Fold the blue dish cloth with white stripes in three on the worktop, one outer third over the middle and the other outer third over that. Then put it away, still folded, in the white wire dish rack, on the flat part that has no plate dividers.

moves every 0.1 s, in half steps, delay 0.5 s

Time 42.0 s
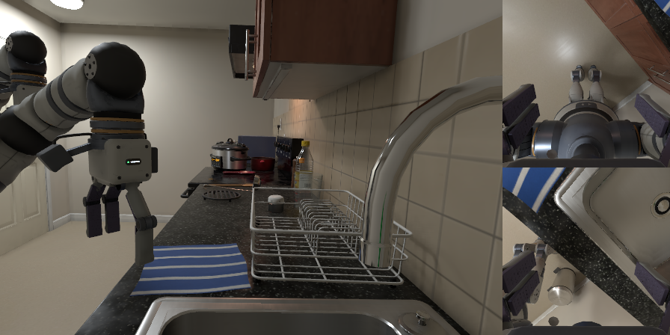C508 R456543341500600500572500431120e400505374 L376519410500600500572500431120e322495433

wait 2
R500502500500504502500
R498504502497510504500
R497506504497514506500e498498498
R495506505495520507500e497494495
R495506505493526509500e499494496
R495508507490532511500e501496496
R495510507488536512500e503496494
R493510509484542512500e501498494
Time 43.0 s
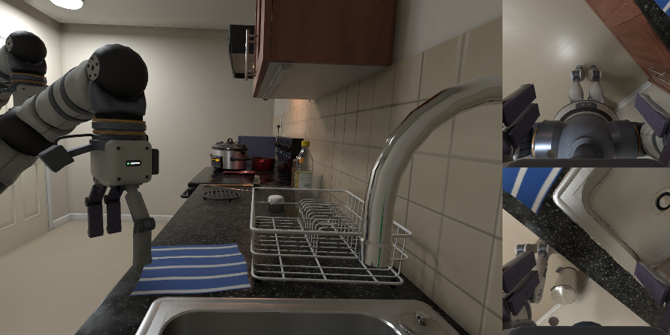C508 R455544341498600499568501427120e400506374 L376519410500600500572500431120e322495433

R493508509480546509500e499496494
R494506511477548507500e499496496
R496504512473550504500e499494494
R496504514469554501500e501494494
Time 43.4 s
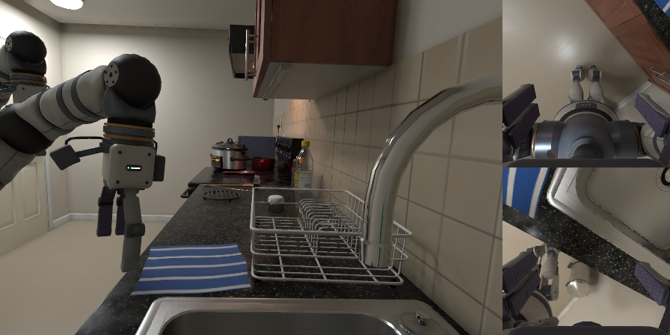C508 R454546343489599493549499413120e401505373 L376519410500600500572500431120e322495433

R499504518468554497500e501494492
R503502523465550493500e501494490
R505504531463546488500e501496490
R508504542464542482500e501494492
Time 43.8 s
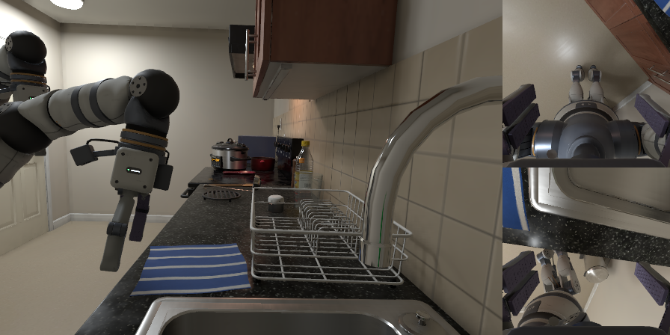C508 R453547345480596482517485403120e401504372 L376519410500600500572500431120e322495433

R511500548465540475500e501492490
R515502563474526472500e504494488
R513514587491496482500e510498489
R508518606505468495500e512498490
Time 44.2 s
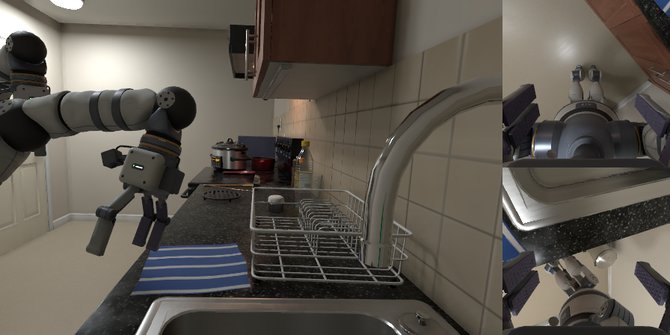C508 R453548350474590466480460411120e401503371 L376519410500600500572500431120e322495433

R499514613516456502500e514498488
R489508616522456503500e512498488
R481498610526460502500e510496487
R478486606530464501500e508494487
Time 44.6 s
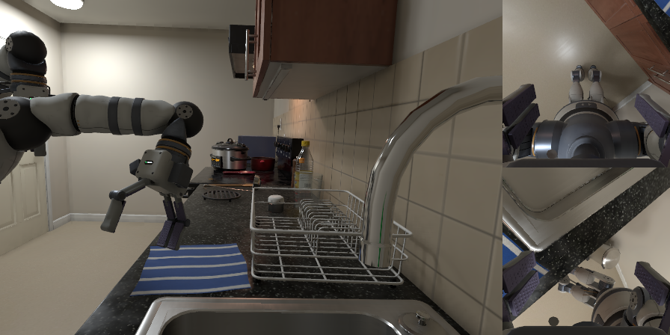C508 R456549364483586452459450424120e402503369 L376519410500600500572500431120e322495433

R473476597531468499500e508494485
R470470589531472499500e508496485
R470464578531474499500e506496487
R469460568530478501500e506496487
